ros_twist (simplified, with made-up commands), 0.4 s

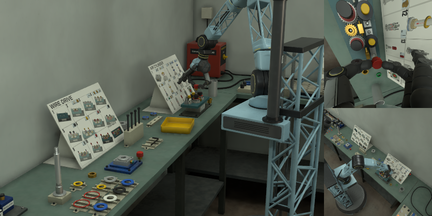R 616 -277 123, 24 0 -97, 97 2 24, 23, tips 0 -27 158, 30 98 175, 0 20 159, -30 100 175. Base. Camera -811 2098 809, 55 -78 -28, -82 -57 -1

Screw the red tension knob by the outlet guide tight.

twist: {linear: {x: 0.000, y: -0.004, z: 0.001}, angular: {x: 0.00, y: 0.00, z: -1.15}}
gripper: {position: 0.008}
thumb: {thumb_x: 0.000, thumb_y: 0.000, thumb_z: 0.000}
index: {index_x: 0.000, index_y: -0.003, index_z: 0.000}
middle: {middle_x: 0.000, middle_y: 0.001, middle_z: 0.003}
ring: {ring_x: 0.000, ring_y: 0.000, ring_z: 0.000}
cmd_vel: {linear: {x: 0.000, y: 0.000}, angular: {z: 0.000}}
